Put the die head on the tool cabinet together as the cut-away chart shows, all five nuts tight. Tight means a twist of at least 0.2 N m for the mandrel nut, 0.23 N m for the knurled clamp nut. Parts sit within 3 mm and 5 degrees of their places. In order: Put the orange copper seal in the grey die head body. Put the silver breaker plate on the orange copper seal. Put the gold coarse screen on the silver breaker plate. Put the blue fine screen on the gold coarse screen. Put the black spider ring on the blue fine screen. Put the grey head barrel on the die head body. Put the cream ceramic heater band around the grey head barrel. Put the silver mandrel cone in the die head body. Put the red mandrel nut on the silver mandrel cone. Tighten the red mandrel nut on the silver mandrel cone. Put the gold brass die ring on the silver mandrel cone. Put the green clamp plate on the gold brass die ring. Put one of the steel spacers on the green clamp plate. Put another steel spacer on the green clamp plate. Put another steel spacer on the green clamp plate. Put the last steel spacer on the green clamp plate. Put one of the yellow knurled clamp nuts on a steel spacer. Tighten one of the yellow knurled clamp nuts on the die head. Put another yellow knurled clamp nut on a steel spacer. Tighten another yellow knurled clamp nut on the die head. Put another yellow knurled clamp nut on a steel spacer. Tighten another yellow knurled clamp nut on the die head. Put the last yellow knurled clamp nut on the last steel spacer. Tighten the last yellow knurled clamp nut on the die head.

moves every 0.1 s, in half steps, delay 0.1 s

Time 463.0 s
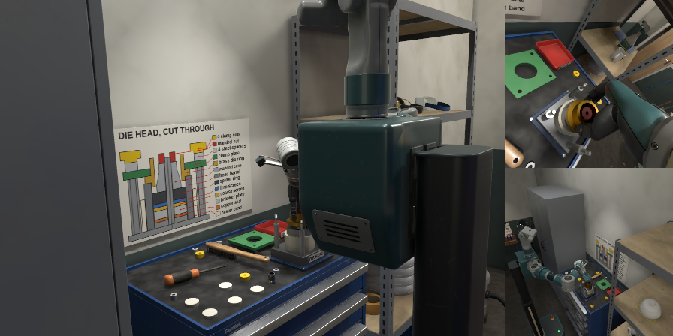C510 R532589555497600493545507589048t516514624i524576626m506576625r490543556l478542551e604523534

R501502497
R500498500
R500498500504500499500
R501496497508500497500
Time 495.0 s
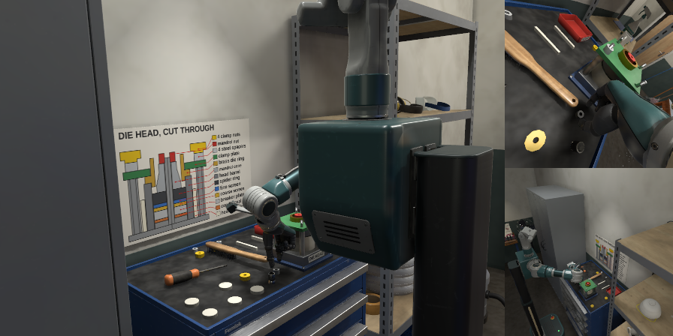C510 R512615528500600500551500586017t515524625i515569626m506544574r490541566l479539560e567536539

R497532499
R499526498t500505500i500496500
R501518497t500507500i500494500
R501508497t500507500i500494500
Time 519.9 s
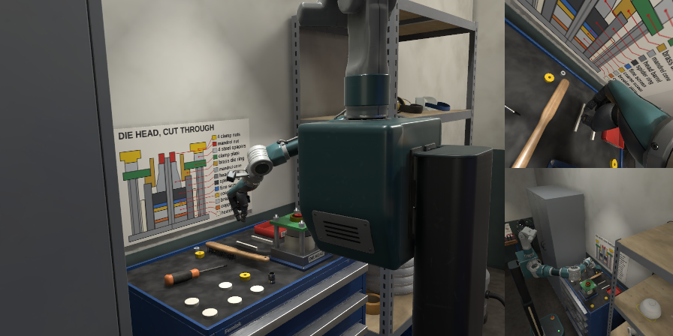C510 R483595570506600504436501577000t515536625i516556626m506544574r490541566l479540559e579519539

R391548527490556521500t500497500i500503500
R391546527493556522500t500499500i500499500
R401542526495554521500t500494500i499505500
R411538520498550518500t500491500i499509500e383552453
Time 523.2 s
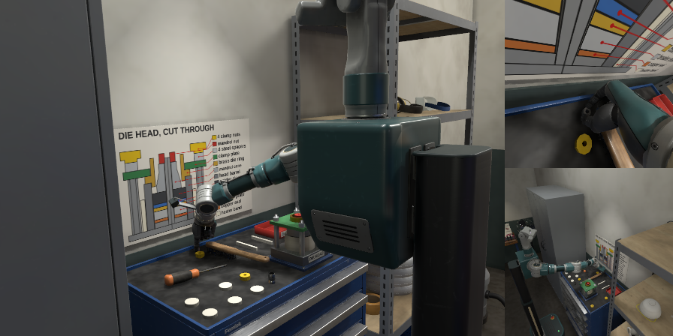C510 R448622578482598499493500600003t515535624i515562625m507544568r491540560l479539554e532543526

R501486497
R501480497i502489497m500500497r500501498l500501498
R501480496
Rm500501498l500501499
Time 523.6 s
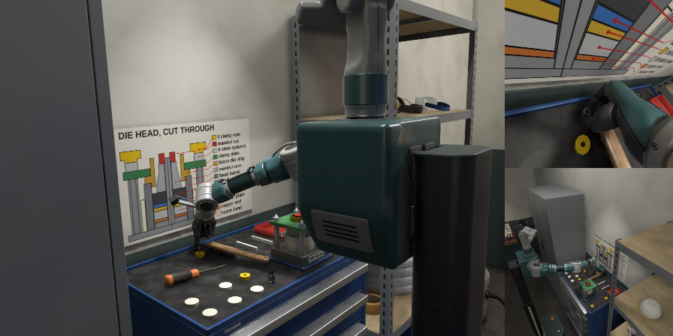C510 R448619579482598499493500600003t515535624i516562625m507544565r490540558l479540552e532542527

R501494496m500501498r499501499
hold
hold
R505476496r500502499
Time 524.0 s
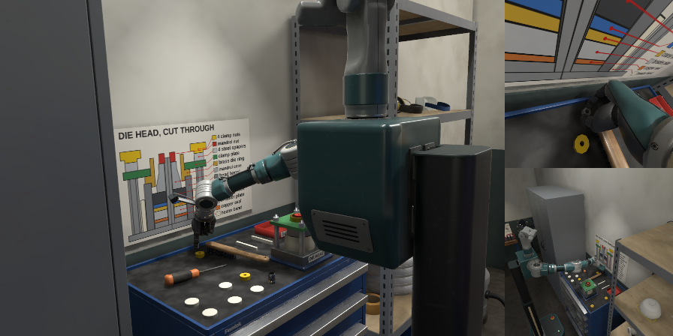C510 R448618578482598499493500600003t515535624i516562625m507545563r490542556l478541551e533541527

R514454493
R548440487500498500500e560448536
R585442477e596440546
R610444475500498500500e616446545
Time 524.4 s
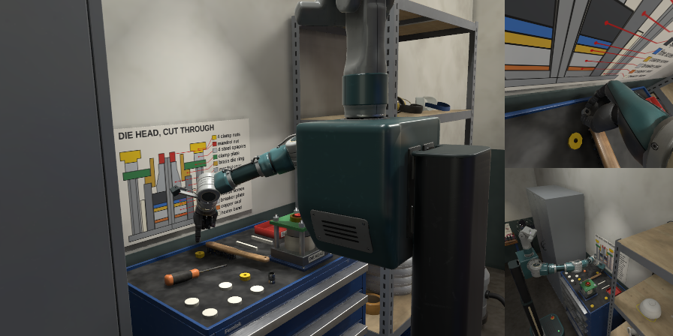C510 R451611577482598499492500600003t515535624i516562625m507545563r490543556l478541551e539535531

R615446471500496500500e621456533
R612448470499496498500e623462521
R610446468e617466511
R609446466497498499500e618472502
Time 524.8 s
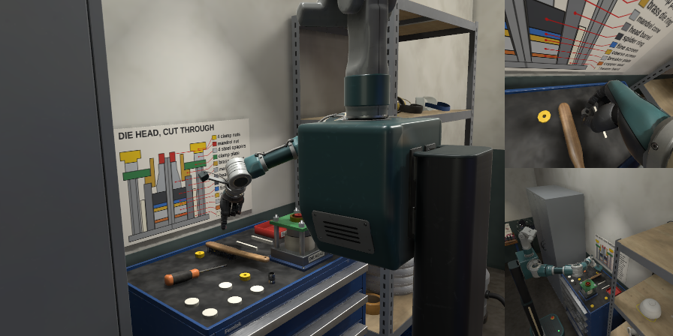C510 R475599572482598499490499600003t515535624i516562625m507545563r490543556l478541551e565524539

R614450467497496499500e625482493
R617448470499496498500e628488483
R616446473499496498500e626496473
R613444471e623504464
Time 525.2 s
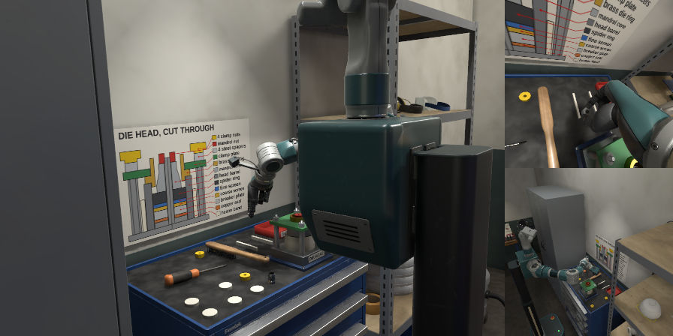C510 R498588566482598498489499599003t515535624i516562625m507545563r490543556l478541551e591520537

R610444470499496498500e621512453
R610442470
R612442470
R617450470497496499500
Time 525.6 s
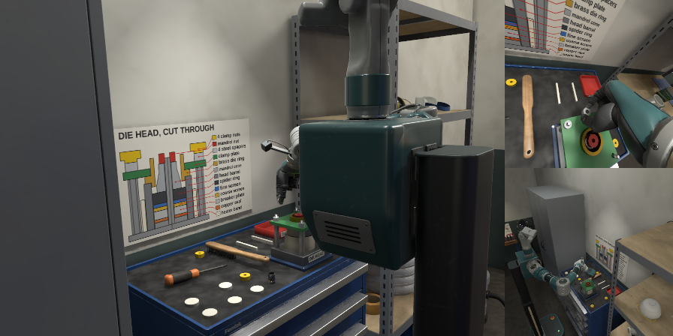C510 R522577561482598498487499599003t515535624i516562625m507545563r490543556l478541551e617522528

R615466471
R599512474
R575556479499498498500
R542572487
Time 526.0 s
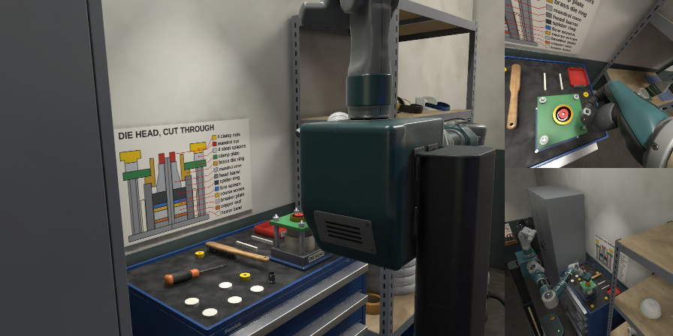C510 R547573555482598497485500599003t515535624i516562625m507545563r490543556l478541551e640535508

R516558492
R501534497
R497516499
hold
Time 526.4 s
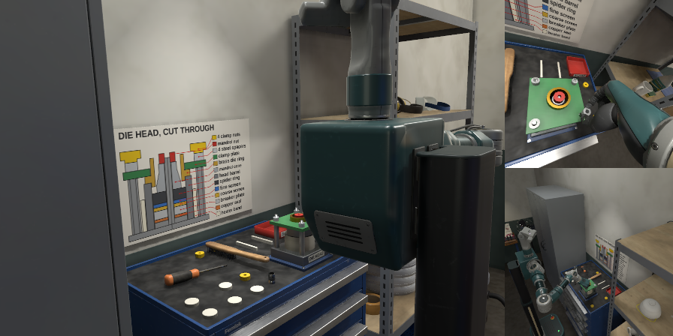C510 R550583554483598497484500599003t515535624i516562625m507545563r490543556l478541551e642535505

hold
hold
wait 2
R497498499
hold
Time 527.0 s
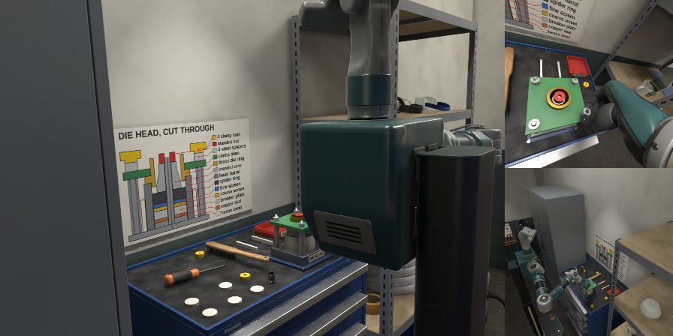C510 R550584554483598497484501599003t515535624i516562625m507545563r490543556l478541551e642535506

hold
hold
R501502496503500501500
R501504496
R501506496503500501500
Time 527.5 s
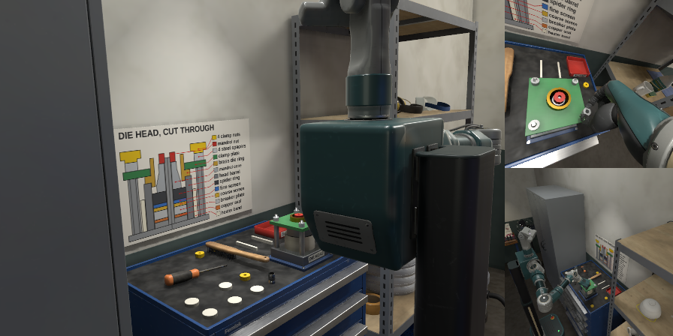C510 R550584554483598498484500599003t515535624i516562625m507545563r490543556l478541551e642535505

R499508496
R499510496
R499508498
R501504497
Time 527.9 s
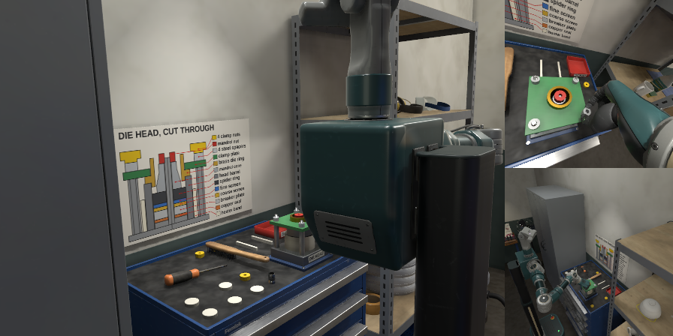C510 R550586554482598498484499599003t515535624i516562625m507545563r490543556l478541551e642535505

hold
hold
hold
R499506498e499506498
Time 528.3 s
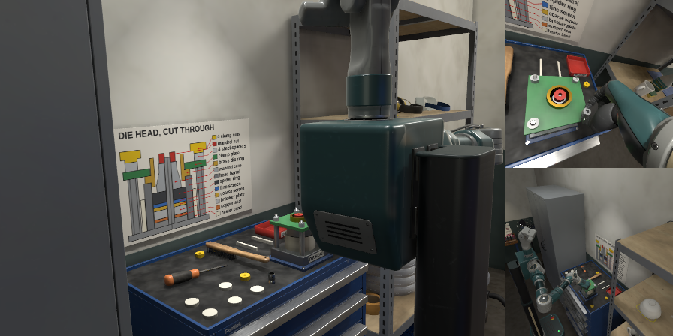C510 R550586554482598498484499599003t515535624i516562625m507545563r490543556l478541551e643535505

R499514498e499506498
R499518498e501502497
R499516498e501502497
R499510496
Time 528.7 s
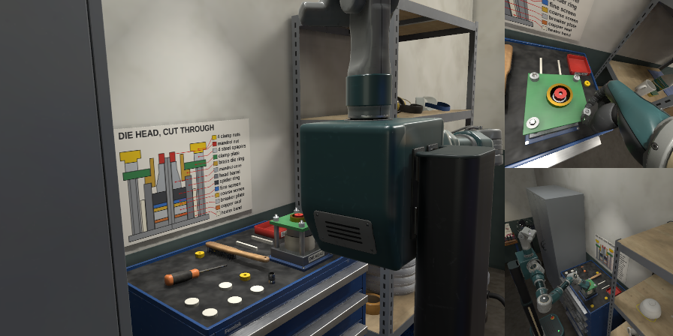C510 R550589554482598498484499599003t515535624i516562625m507545563r490543556l478541551e642536505

hold
hold
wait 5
R499502496t501505499i501494499
Rt500499500i500499500
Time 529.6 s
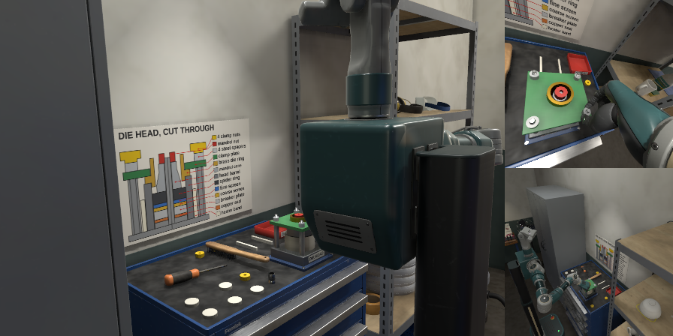C510 R550590554482598498484499599003t515535624i516562625m507545563r490543556l478541551e642536505

Ri500501500
R499496498t500498500i500501500
R499478498t500498500i500502500
R502458499500496500500t500501500i500499500
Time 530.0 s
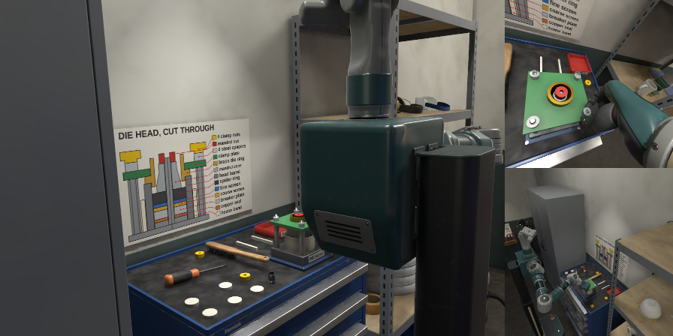C510 R550590554482598498484499599006t515533624i516564626m507545563r490543556l478541551e642536505

R511450507499480498500t500494500i500504500m500500501r500499501l500500501
R521458518501462496500t500496500i500502500m500499505r500498504l500500503
R530502530504442492500t500491500i499507500m500498507r500499503l500499503e519514470
R536548536505430490500t500497500i499501500m500498508r500498506l501498505
